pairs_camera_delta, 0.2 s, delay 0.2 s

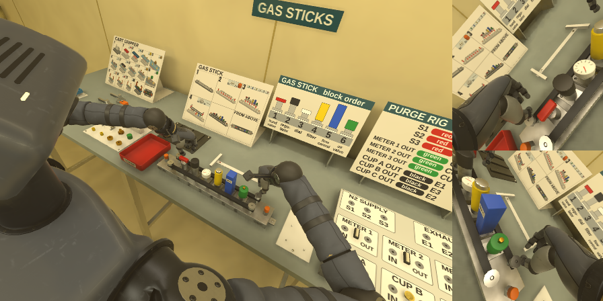R 127 138 782, -8 74 67, -7 -67 74, 5, tips 17 36 122, 16 69 125, 6 44 74, -10 40 66, -21 39 60. L -158 11 888, -7 75 66, -78 37 -50, 7, tips 8 -34 122, 15 -69 126, 6 -43 75, -10 -40 67, -21 -39 59. Base. Camera 1520, 8 -75 -66

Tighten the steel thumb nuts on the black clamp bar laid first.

R: position x=-15 y=+10 z=-12 rotation rx=-0.1 ry=-0.1 rz=-0.2 grip=+15 thumb thumb_x=-3 thumb_y=-16 thumb_z=+3 index index_x=+0 index_y=+0 index_z=+0 middle middle_x=+0 middle_y=+0 middle_z=+0 ring ring_x=+0 ring_y=+0 ring_z=-1 little little_x=+0 little_y=+0 little_z=+0 | L: position x=-25 y=+0 z=+1 rotation rx=-0.1 ry=-0.4 rz=+0.3 grip=+29 thumb thumb_x=-3 thumb_y=+31 thumb_z=+2 index index_x=+0 index_y=+0 index_z=+0 middle middle_x=+0 middle_y=+0 middle_z=+0 ring ring_x=+0 ring_y=-1 ring_z=+0 little little_x=+0 little_y=+0 little_z=+0 | base forward=+0 left=+0 turn_left=-0.2
